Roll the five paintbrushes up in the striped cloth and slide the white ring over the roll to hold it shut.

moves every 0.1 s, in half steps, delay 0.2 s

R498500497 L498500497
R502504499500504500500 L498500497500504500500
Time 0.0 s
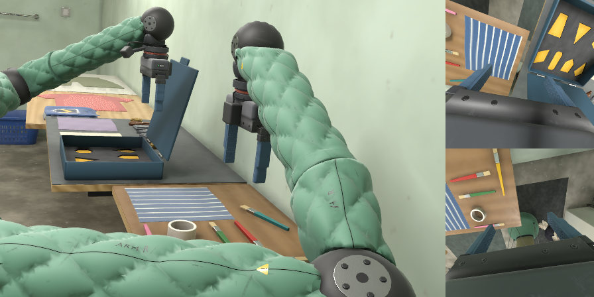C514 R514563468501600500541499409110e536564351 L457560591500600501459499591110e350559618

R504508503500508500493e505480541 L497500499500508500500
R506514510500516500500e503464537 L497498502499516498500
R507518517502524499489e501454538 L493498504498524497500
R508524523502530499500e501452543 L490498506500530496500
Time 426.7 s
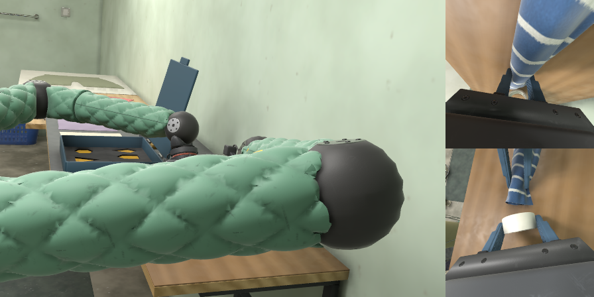C514 R503609522463581545577500564063e535541370 L491615543522586454591499541030e367566618

L499490498494500497500
L500490500494500497500
L499490498494500497500
L499492498494500497500e473508501
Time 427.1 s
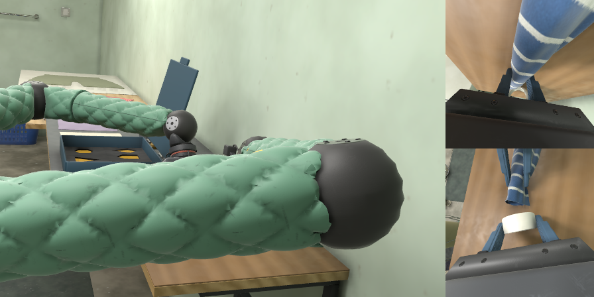C514 R503609522463581545577500564063e535541370 L490613543524584450591499541030e365566618

L499492498492500498500
L498490497492500498500
L500490496494500497500
hold
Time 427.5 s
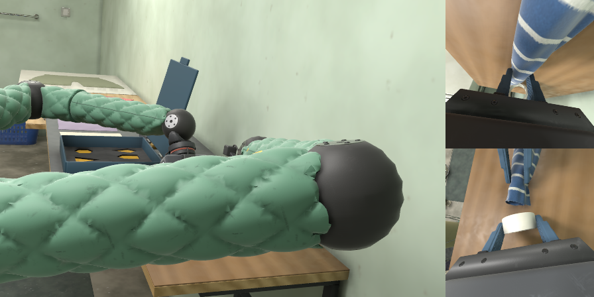C514 R503609522463581545577500564063e535541370 L490611543525581447591499541030e363567618

L498498497
hold
hold
hold
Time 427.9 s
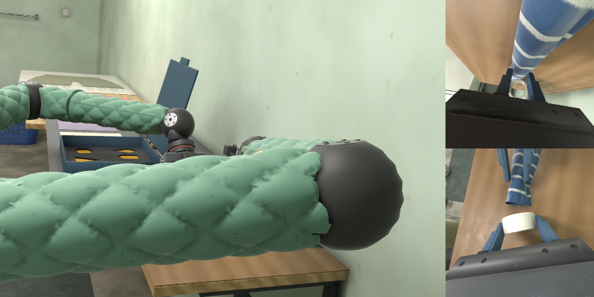C514 R503609522463581545577500564063e535541370 L490610543527578444591499541030e362567618

hold
hold
hold
L501500497
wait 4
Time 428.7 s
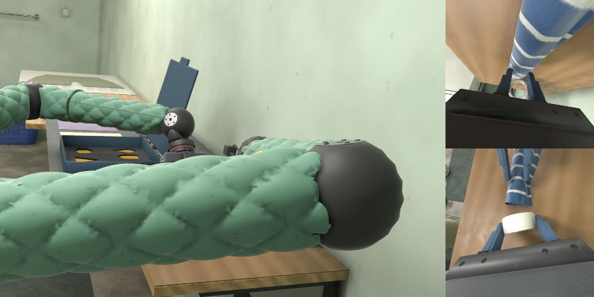C514 R503609522463581545577500564063e535541370 L490610543527578444591499541030e362567618

L500500496500500500505
L500502496
L498504497500500500513
L498506497503500501500
L500508496505500502504
L500508496506500503500
L500508496506500503500
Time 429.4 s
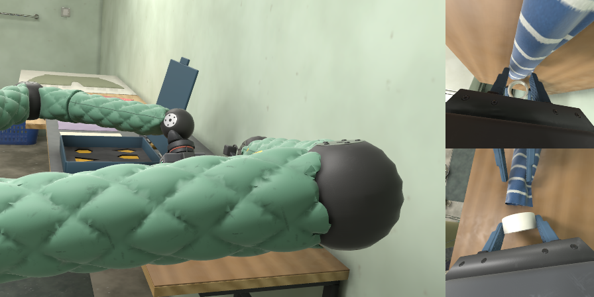C514 R503609522463581545577500564063e535541370 L490610543527578444591499541043e361567618

L500508496506502503500
L502508495506500503500
L502510495506500503500
L500510496508500502500
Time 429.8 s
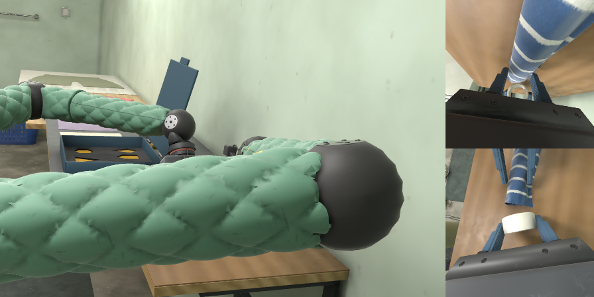C514 R503609522463581545577500564063e535541370 L490612543525581447591499541047e363567618

L500510496509500504500
L500510496509500504500
L501510497
L500506496504500503500
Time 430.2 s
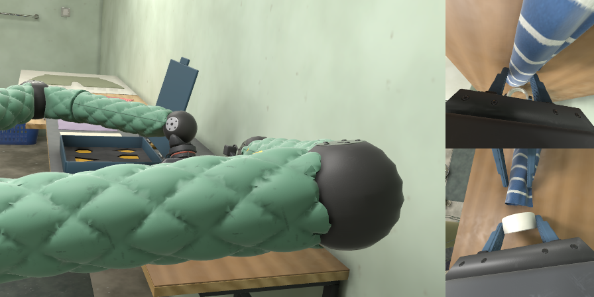C514 R503609522463581545577500564063e535541370 L490614543523585452591499541047e366566618

hold
hold
hold
L499500498500500500497
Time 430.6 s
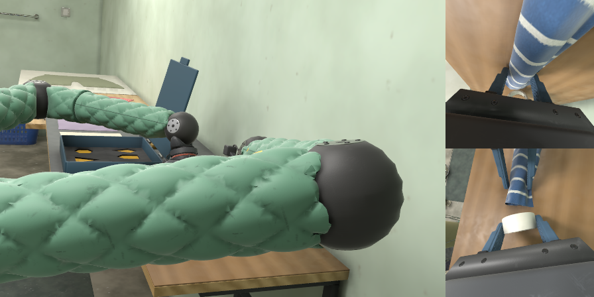C514 R503609522463581545577500564063e535541370 L490615542521587455591499541047e368566618

hold
hold
L500502496500500500497
hold
hold
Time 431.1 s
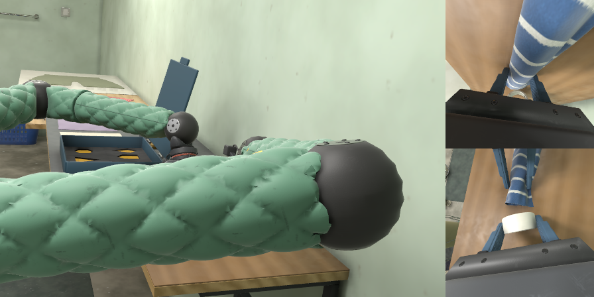C514 R503609522463581545577500564063e535541370 L490615543521587455591499541044e367566618

L501500497502500499497
hold
L500500496500500500497
hold
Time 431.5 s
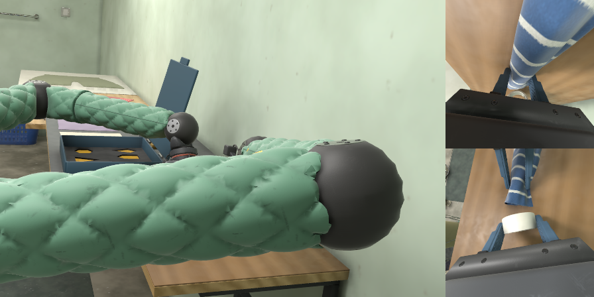C514 R503609522463581545577500564063e535541370 L490616543521587455591499541038e367566618

hold
L499500498500500500497
hold
hold
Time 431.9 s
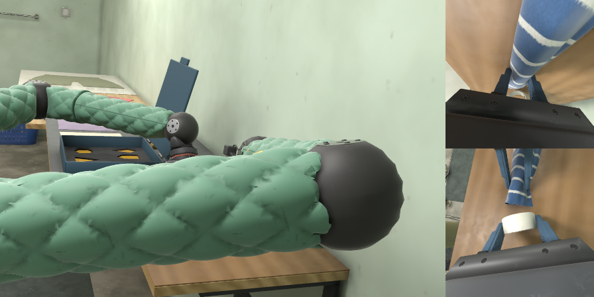C514 R503609522463581545577500564063e535541370 L490616542522587455591499541035e367566618

L500500496
hold
hold
hold
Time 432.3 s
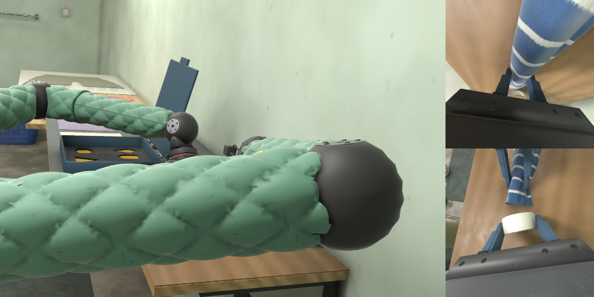C514 R503609522463581545577500564063e535541370 L490616542522587455591499541032e367566618

L501500497500500500497
L501500497500500500496
hold
L498502497500500500497
hold
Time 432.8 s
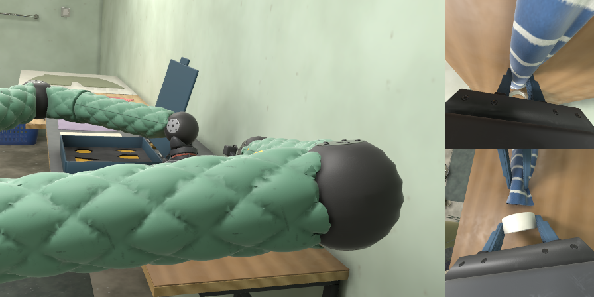C514 R503609522463581545577500564063e535541370 L490615543522586455591499541029e367566618

hold
L500502496
hold
L501502497501500502496
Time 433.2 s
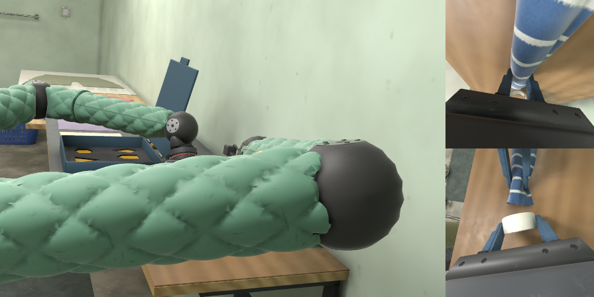C514 R503609522463581545577500564063e535541370 L490615543522586455591499541027e367566618

L501504497501500502509
L500506496500500500497
L498504497
hold
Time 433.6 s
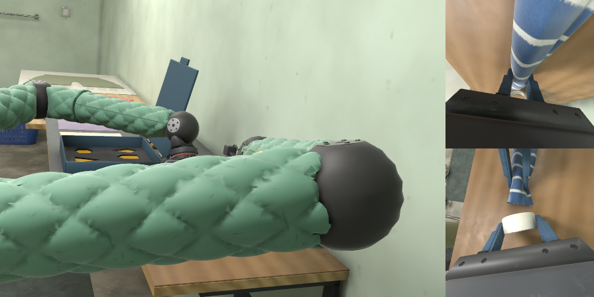C514 R503609522463581545577500564063e535541370 L491615543521587455591499541027e368566618

hold
hold
L500504496503500501496
L500504496503500501509
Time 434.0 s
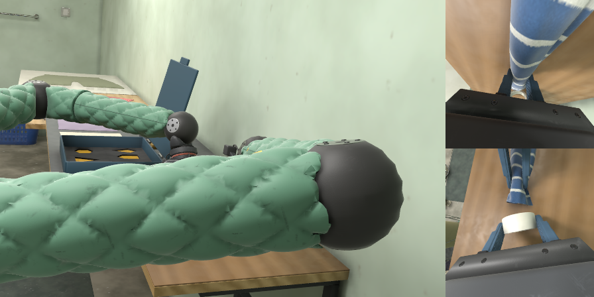C514 R503609522463581545577500564063e535541370 L490615543522586454591499541026e367566618

L500504496500500500500
hold
hold
hold
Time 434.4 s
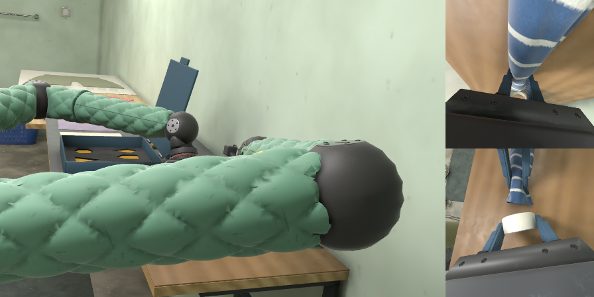C514 R503609522463581545577500564063e535541370 L490615542521587455591499541026e367566618

hold
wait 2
L501500497
hold
hold
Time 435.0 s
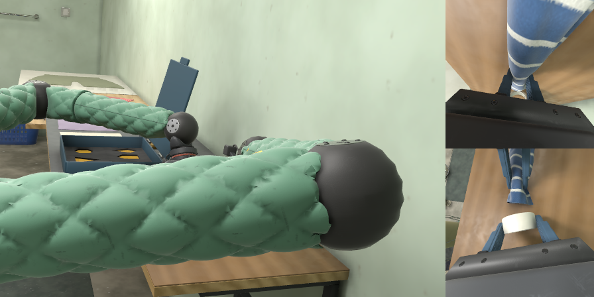C514 R503609522463581545577500564063e535541370 L490615542521587455591499541026e367566618

hold
hold
hold
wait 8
L500498496497500499500e480504502
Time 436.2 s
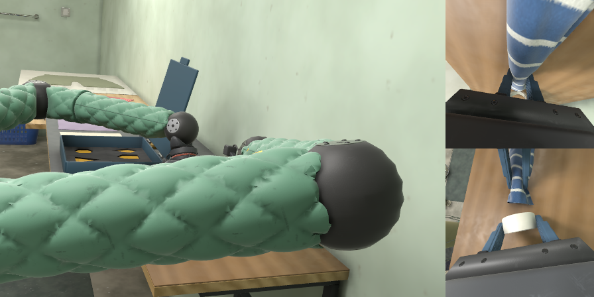C514 R503609522463581545577500564063e535541370 L490615543521587455591499541026e367566618

L499496498496500497500
L499494498496500497500
L498492497494500497500
L498488497492500498500
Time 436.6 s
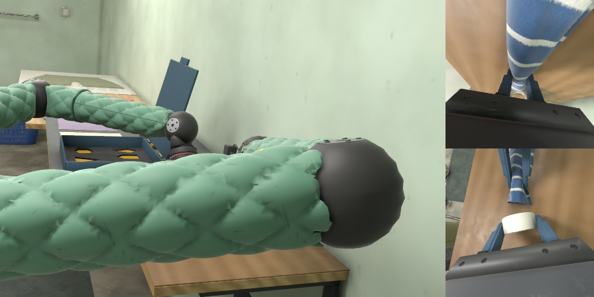C514 R503609522463581545577500564063e535540370 L490615543522586453591499541026e367565618

L497488499494500497500
L499490498494500497500
L499490498494500497500
L501488497494500497500
